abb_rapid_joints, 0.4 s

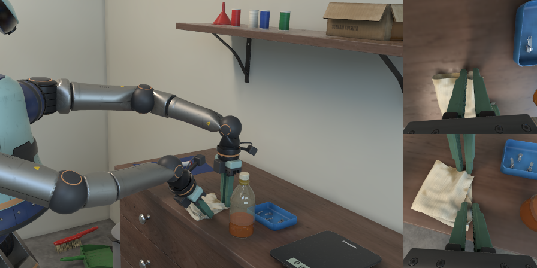R joints 67 -13 -79 50 -119 45 9, 536 231 17, 33 58 -74, 82 -57 -8, 9. L joints 86 34 -99 51 -85 79 60, 577 322 14, 0 -1 -100, 69 -72 0, 11. Torso joints 307. Camera 727 -935 581, -17 95 -28, 98 19 3
T_ROB_R: MoveAbsJ [67.0,-13.5,-79.1,49.9,-118.9,45.4,8.9], vmax, fine, tool0;
T_ROB_R: g_MoveTo 9.1;
T_ROB_L: MoveAbsJ [86.0,34.5,-98.9,50.8,-84.9,79.3,59.7], vmax, fine, tool0;
T_ROB_L: g_MoveTo 10.9;
Set_torso [306.5];

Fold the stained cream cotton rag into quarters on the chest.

T_ROB_R: MoveAbsJ [66.9,-13.5,-79.2,49.7,-118.9,45.2,8.8], vmax, fine, tool0;
T_ROB_R: g_MoveTo 4.1;
T_ROB_L: MoveAbsJ [85.8,34.5,-99.0,50.8,-85.0,79.0,59.7], vmax, fine, tool0;
T_ROB_L: g_MoveTo 0.0;
